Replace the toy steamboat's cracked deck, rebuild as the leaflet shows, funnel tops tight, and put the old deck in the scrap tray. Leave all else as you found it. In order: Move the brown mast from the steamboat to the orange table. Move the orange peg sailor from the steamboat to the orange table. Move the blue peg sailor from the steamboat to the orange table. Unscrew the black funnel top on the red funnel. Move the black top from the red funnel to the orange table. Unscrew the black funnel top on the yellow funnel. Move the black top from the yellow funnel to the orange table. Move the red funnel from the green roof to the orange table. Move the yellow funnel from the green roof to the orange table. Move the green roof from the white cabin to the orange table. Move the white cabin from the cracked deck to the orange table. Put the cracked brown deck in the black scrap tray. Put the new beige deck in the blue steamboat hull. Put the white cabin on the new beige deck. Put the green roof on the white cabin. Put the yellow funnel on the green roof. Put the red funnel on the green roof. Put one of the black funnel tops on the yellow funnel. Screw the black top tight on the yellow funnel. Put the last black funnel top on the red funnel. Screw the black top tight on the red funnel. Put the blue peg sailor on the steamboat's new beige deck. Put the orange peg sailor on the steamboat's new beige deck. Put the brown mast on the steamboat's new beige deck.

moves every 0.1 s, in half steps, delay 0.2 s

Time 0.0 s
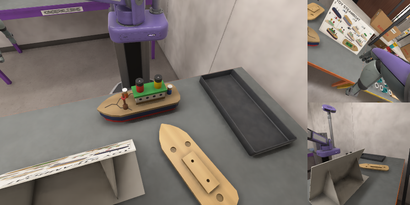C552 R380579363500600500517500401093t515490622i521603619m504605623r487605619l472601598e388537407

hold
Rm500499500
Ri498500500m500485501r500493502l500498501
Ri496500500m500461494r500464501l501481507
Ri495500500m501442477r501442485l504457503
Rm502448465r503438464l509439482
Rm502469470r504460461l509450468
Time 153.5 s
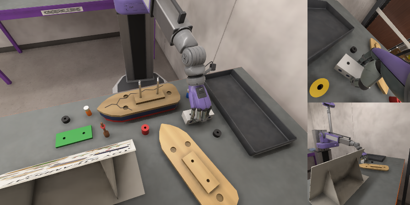C552 R547637341499600500530500405043t516517622i521574623m504574623r487575619l473570608e526581389

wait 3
R498500502500500498500
R496502499501500496500t500517497i500491499m500495499r500498500
R496502499t500506499i500497500m500498500r500499500
R498502502t500499500i500501500m500501500r500501500
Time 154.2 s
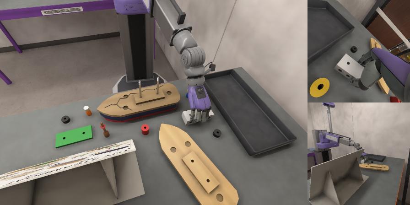C552 R547637341501600500530500405043t516517622i521574623m504575623r488575619l473570608e525581389

Rl500501500
Rt500499500i500501500m500501500r500501500l500502500
Rm500501500r500501500l500502500
R498498502t500497500i500503500m500503500r500503500l500504500
Rt500494500i500508500m500508500r500507500l500509499
Rt500492500i500510500m500510500r500510500l501511498
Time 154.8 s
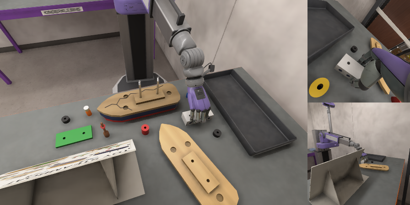C552 R547638341501600500530500405047t515515622i521577623m504577623r488576619l472572608e525581389

Rt500493500i500510500m500510500r500511500l500513497
Rr500507500l500510497
Rt500499500l499507498
R498488502
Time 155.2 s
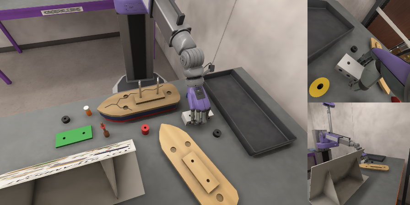C552 R547638341501600500530500405066t515506622i521588623m504588623r488587619l473585606e525581389

R498470502
R492442501502500498500
R483416503503500496500
R464402508503500492500
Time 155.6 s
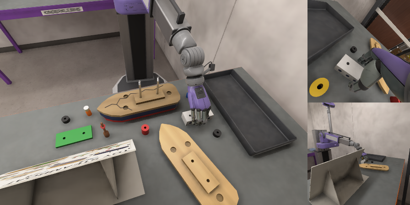C552 R547634341501600500530500405068t515506622i521589623m504589623r488589619l472590604e525577389

R443402513504500486500
R422408516505500483500
R410414518505500481500
R401422521507500479500
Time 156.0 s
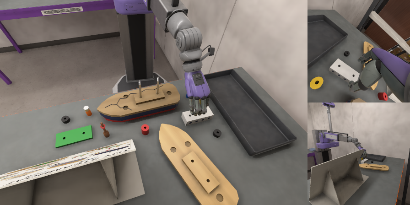C552 R539616342508600503530500405068t515506622i521589623m504589623r488589619l472590604e513561391

R395432522508500477500
R391440523508500475500
R389444523508500475500
R387452524510500475500
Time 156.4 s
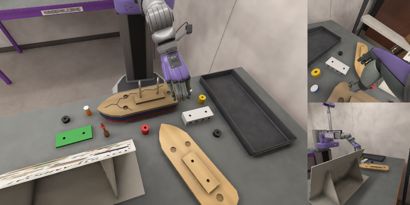C552 R520601347523597507530500405068t515506622i521589623m504589623r488589619l472590604e490551394

R385460524510500473500
R393484523510500475500
R412518518507502481500
R441538513506500487500
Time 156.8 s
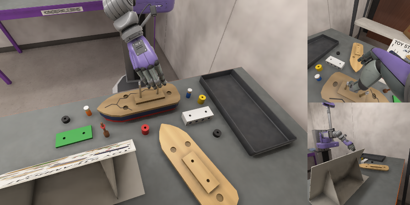C552 R499592352539591512530500405068t515506622i521589623m504589623r488589619l472590604e466548397

R473536506503500494500
R491522503
hold
hold
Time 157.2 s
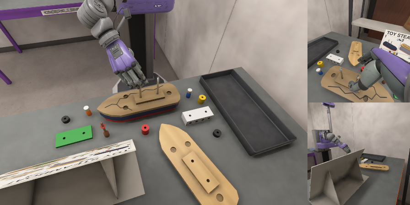C552 R489598354547587514529500404068t515506622i521589623m504589623r488589619l472590604e458555397

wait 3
Rm500499500
Rt500496500i499504499m500488498r500495500l500499500
Rt500491501i497509498m501467488r500474495l502485503
Rt500486500i496513496m502455474r501455481l505462496
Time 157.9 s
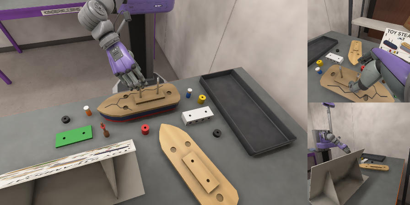C552 R489598354546587515529500404068t515506622i521589623m504589623r488589619l472590604e459555397

Rt500488500i496511497m502461469r503452466l509449478
Rm501480480r501468469l508459469
Rr500486479l505478470
Rm501497493r501497491l503493483
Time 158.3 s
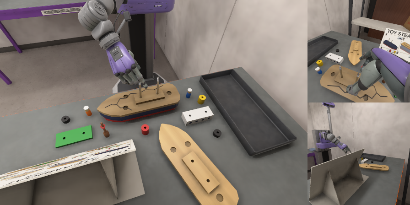C552 R489598354546587515529500404065t515492622i516602619m506541596r489540596l478545595e459555397

Rr501499495l502499493
R500506502t500503500i500497501r501498495l501500497
R500520502t500507500i500494502
R500538502t500510500i500491503
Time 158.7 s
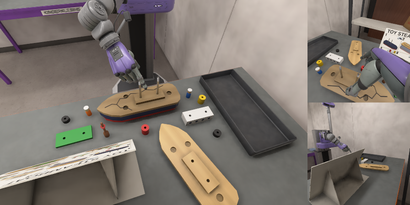C552 R489598354546587515529500404065t515490622i516603619m506537588r491533581l482533572e459555397

R500556502t499511500i499490503
R498566502t500510500i499490502
R498572502t500504500i500495501m500499499r500500498l501500500
R500570502t500499500i500499500m499500500r500500499
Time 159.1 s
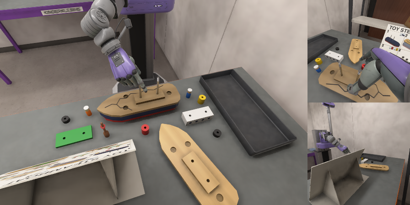C552 R490607354546587515529500404049t515501622i515593621m507537587r491531579l481532571e458564397

R500566502t500500499i500498500
R500554502t500502499
R498540500t500503500
R500524502t500503500
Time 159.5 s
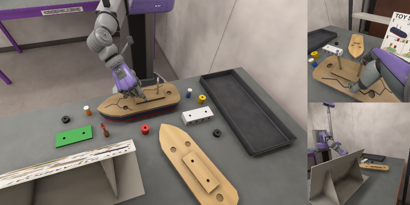C552 R490621354546587515530500404044t515504622i515589622m506537587r491532578l482532570e458575397

hold
R500500502t500501500
hold
hold
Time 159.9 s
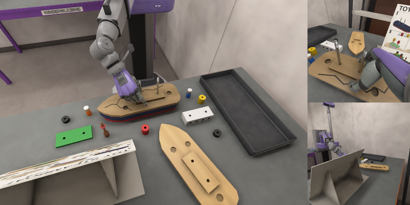C552 R490626354546587515529500404040t515507622i515588622m506537587r491532578l482532570e459577397

R498500500
R498502500
R500504502
R500506502
R500506502
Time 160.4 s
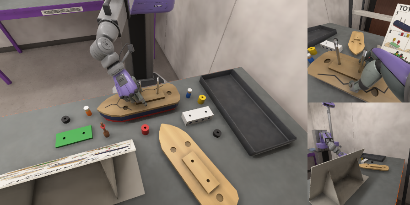C552 R489626354546587515529500404040t515507622i515588622m506537587r491532578l482532570e458578397

R500498502
R500498502
hold
hold
hold
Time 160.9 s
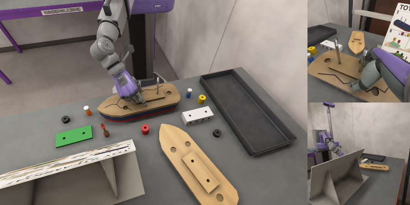C552 R489627354546587515529500404040t516507622i515588622m506537587r491532578l482532570e458578397

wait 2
R500502500
R500504500t499500500i500492501
R500504502t499503500i500488501
R500504502t499504500
hold
Ri500502500
hold
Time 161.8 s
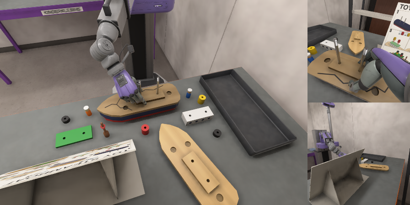C552 R489627354546587515529501404035t517507622i515579623m506537587r491532578l482532570e458578396

Rt498504500
Rt498505500i500502500
Rt498505500
Rt498506500
Ri500502500
Rt498506500
hold
Ri499501500
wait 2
Rt498503500
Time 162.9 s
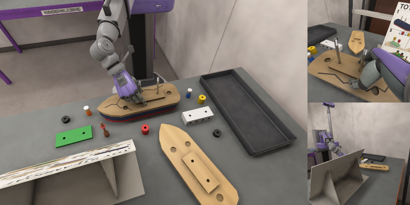C552 R489627355546587515529501404034t518511622i515584623m506537587r491532578l482532570e458578397

Rt498511498i501489500m501499498r500499498l501500499
Rt499523496i502477499m501498496r500499496l501499496
Rt500532492i503469496m501498496
Ri502472496m500498496r500499496l502499496
Rt500527492i502473495m500498496r500499496l502500496
Rm500498496r500499496l502500496
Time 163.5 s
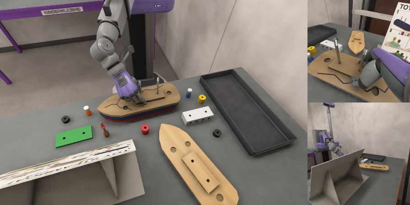C552 R489627354546587515529501404023t517518621i516577623m507535583r491531575l483531566e458578397

R500500500i503472495m500499496r500499496l501499496
R500496500t501526492m500499496r500499496l500499496
R500490500m500499496r500499496
R500486500m500499496r500499496l500500498
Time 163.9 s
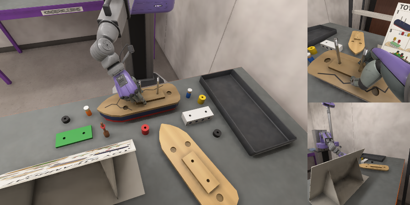C552 R490627354546587515530501404022t517518622i515577623m507533578r491529571l484530561e458578397

R500480502t502527492m500499496r500499496l500501498
R498474502
R498466502m500500497r500500496
R498460502
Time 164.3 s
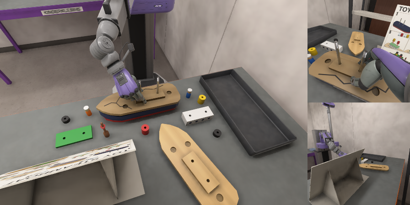C552 R490624354546588515529501404021t516518622i515577623m507532573r492528567l483531557e459576397

R498456502
R498454500m500501498r500501497l501500500
R498456500
R498454502
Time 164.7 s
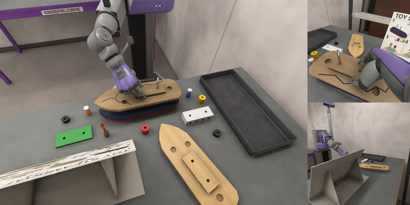C552 R490616354546588514529500404021t516518622i515577623m507532571r492528565l483531557e459569397

R498452502
R498454502
R498456500
R498458502
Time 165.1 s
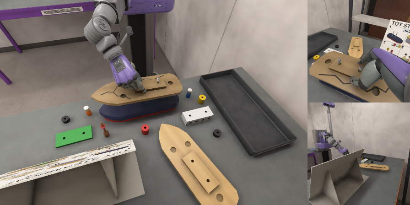C552 R490608354546588514529500404022t516518622i515577623m507533570r492529564l483531556e459562398

R498456502
R498456502
R498456500
R500470502t501518494i503482493l500500501
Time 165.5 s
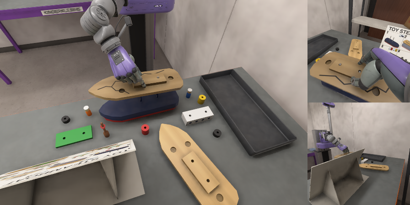C552 R490599354546588514529500404000t517536618i517559621m507533570r492529564l483531556e459556398

R500482502i502487495
R498504502t497487507i497515504m499504517r499503513l499501515
R498510500t498489506i497513503
Rt498493505i498509502
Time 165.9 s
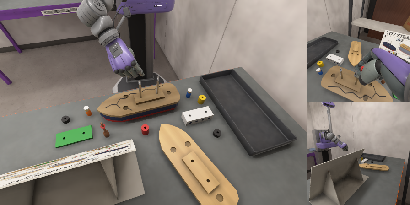C552 R489596354546588514529500404000t517543617i518554620m507533573r492529567l483531558e458553398

Rt499502502
Rt500505501m500500501
Rt500505500
Rt500505500
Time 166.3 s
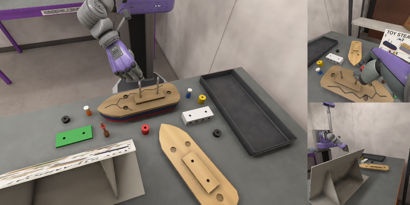C552 R489597354546587515529500404000t515537622i516564622m506537587r491532578l482532570e458554397

Rt500505500
hold
Rt500505498i500498500r500499499l500501500
Rt501517492i502486497m500498496r500499496l501500498
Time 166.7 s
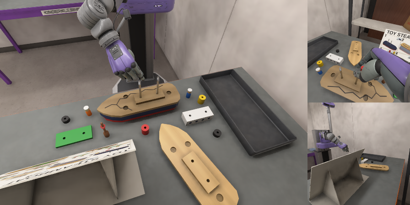C552 R489597354546587515529500404000t516540623i516563622m506537587r491532578l482532570e458554397

Rt499503499i499503500m500499500r500499500l500501501
Ri500502500
Rt498492501i500501500r500500501
R500500502t499491500i500501500
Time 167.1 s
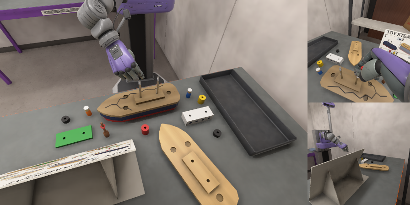C552 R489597354546587515529500404000t516543622i516562622m506537587r491531578l482532570e458554397

R500502502t499489500i499504501
R500504502t500488500i499508501
R500504502t500488500i499510501
R500504502500498500500t500488500i500511500
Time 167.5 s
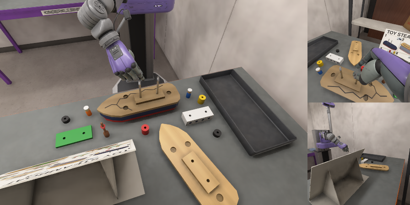C552 R489597354546587515529500404004t515531622i515565623m506536587r491531579l482533570e459554397

Rt500488500i500511500
Rt500488500i500511500
R500500502t500488500i500511499
Rt500490500i500510499
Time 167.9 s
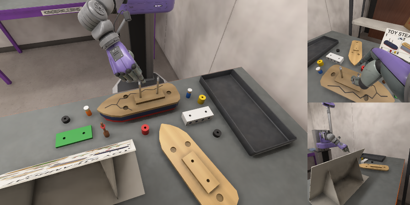C552 R490598354546587515530500405025t515517622i515578623m506536587r491531579l482533570e458555397

hold
hold
hold
hold
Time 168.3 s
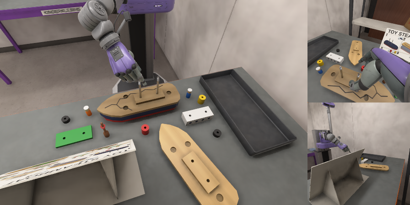C552 R490598354546587515530500405039t515508622i515588622m506536587r491531579l482533570e459555397

R498512502498500500500
R498528502
R498548502
R498562500
R498570502
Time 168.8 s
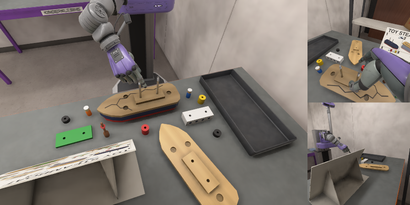C552 R489602354546588514530500405040t515507622i515588622m506536587r491531579l482533570e458559398

R498570502
R500566502
R500562500
R500548500
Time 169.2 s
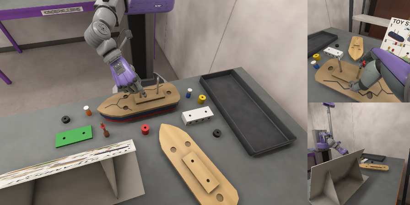C552 R489616354546587514530500405040t515507622i515588622m506536587r491531579l482533570e458571397

R498532502
R500514502
R500504502
hold
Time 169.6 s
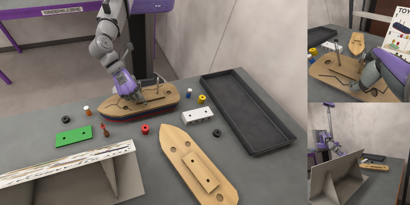C552 R489625354546587514530500405040t515507622i515588622m506536587r491531579l482533570e458577397

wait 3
R498502500
R498504500
R498506502
R500506502
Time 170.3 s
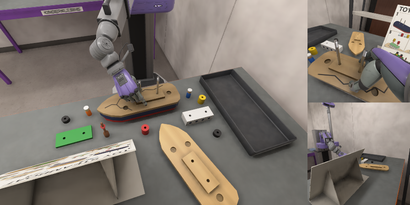C552 R489626354546588514530500405040t515507622i515588622m506536587r491531579l482533570e458578397

R500506502
R500498502
hold
hold
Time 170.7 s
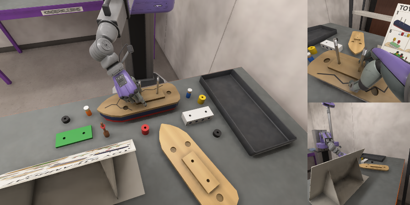C552 R489626354546588515530500405039t516508622i515588622m506536587r491531579l482533570e458578397

hold
R500498500
hold
R500500500
R500504502
R500506502t500503500i500490501
Rt500505500i500489501
Rt499504500
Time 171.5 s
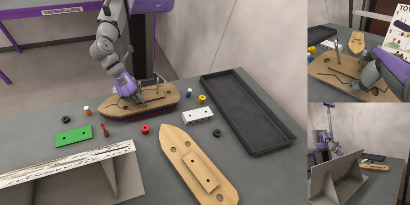C552 R489627354546588515530500405039t516508622i515586623m506536587r491531579l482533570e458578397

Ri500498500
Ri500505499
Rt499504500
Rt498505500
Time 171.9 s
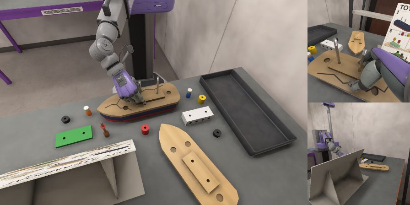C552 R489627354546588515530500405034t517509622i515580623m506536587r491531579l482533570e458578396

Rt498506500i500502500
hold
hold
hold
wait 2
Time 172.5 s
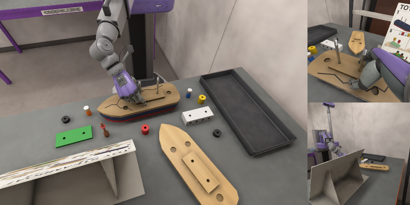C552 R489627354546587515530500405034t517511622i515585623m506536587r491531579l482533570e458578396

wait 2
Rt498507499i500489500m500500499r500500499l501500500
Rt499519497i501477499m500499497r500499496l501499497
Rt500530493i503467495m501498496l501499496
Rt500528493i503469494m501498496r500499496l502499496
Rt500528492i503470493m500498496r500499496l502500496
Ri503469493m500498496r500499496l502500496
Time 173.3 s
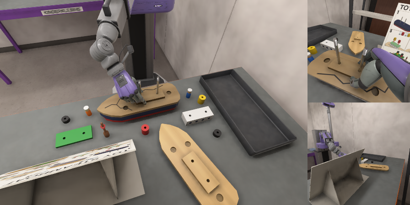C552 R489627354546588515530500405023t518518621i515577623m507534583r491531575l482532567e458578397

R500500502m500498496r500499496l501499496
R500494502m500499496r500499496l500499496
R498490500m500499496r500499496l500499496
R498486500m500499496r500499496
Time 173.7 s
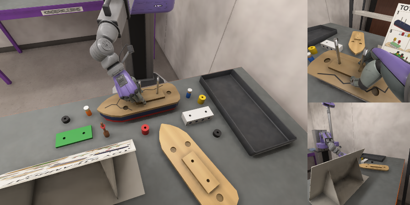C552 R489627354546588515530500405021t516518622i514576623m507532579r491529572l484531561e458578397

R498480502m500499496r500499496l500500497
R500472502m500500496r500500496
R498466502r500500496
R498460502
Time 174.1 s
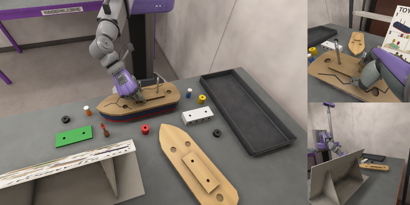C552 R489624354546588514530500405021t516517622i514576623m507531574r492528567l483530557e458576397

R498458502m500501498r500500497
R498454502
R500454502
R498456502
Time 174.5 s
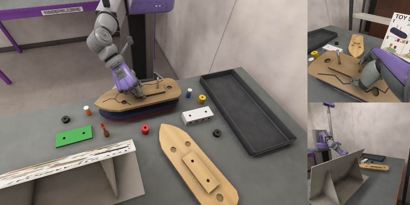C552 R489616354546588514530500405022t516517622i514576623m507532571r492528565l483531556e458569397

R498456500
R498456500
R498454502
R498456502
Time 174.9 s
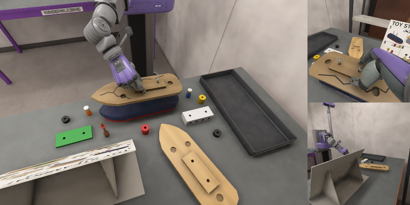C552 R490608354546588514530500405022t516517622i514576623m507532571r492528565l483531556e459563397

R498456502
R498456502
R498460502
R498468502
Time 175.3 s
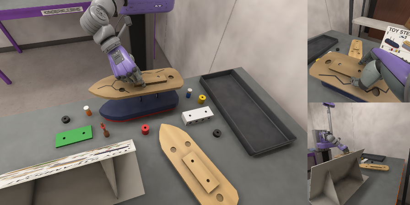C552 R490600354546588514530500405022t516517622i514576623m507532571r492528565l483531556e459556398

R498478502
R498484502
hold
hold
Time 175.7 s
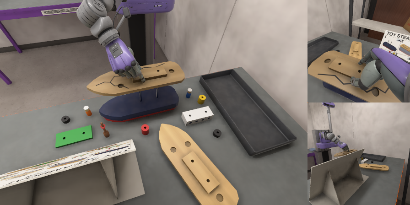C552 R489595354546588514530500405022t516517622i514576623m507532571r492528565l483531556e458552398

hold
hold
R504478501500502500500
R512462502500506500500
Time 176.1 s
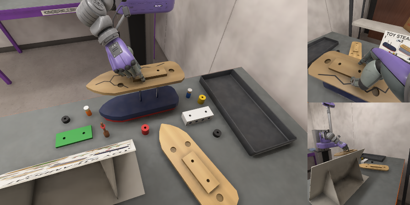C552 R489595354546588514530500405022t516517622i514576623m507532571r492528565l483531556e458552398

R530458503500512500500
R546466503500520500500
R556478503500524500500
R558486503500524500500
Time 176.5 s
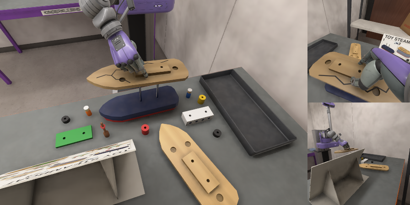C552 R495589354547588511523500403022t515517622i514576623m507532571r492528565l483531556e464547400

R558494503500524500500
R559498501500526498500t503528491i505470493m500500499
R561500502498526498500
R560502504498526500500
